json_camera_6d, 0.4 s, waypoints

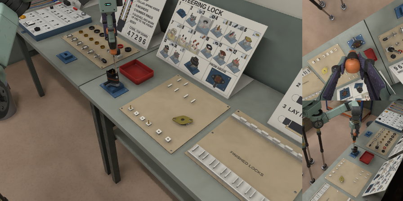R -137 -228 873, 0 73 68, -21 -67 72, 31. Base. Camera 682, 0 -73 -68
{"arm": {"position": [-0.137, -0.228, 0.873], "rotation": [-0.978, 0.145, -0.153, -0.211, -0.665, 0.716], "gripper": 0.031}, "base": [0.000, 0.000, 0.000]}

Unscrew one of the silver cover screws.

{"arm": {"position": [-0.137, -0.223, 0.878], "rotation": [-0.973, 0.157, -0.167, -0.229, -0.662, 0.714], "gripper": 0.022}, "base": [0.000, 0.000, 0.000]}
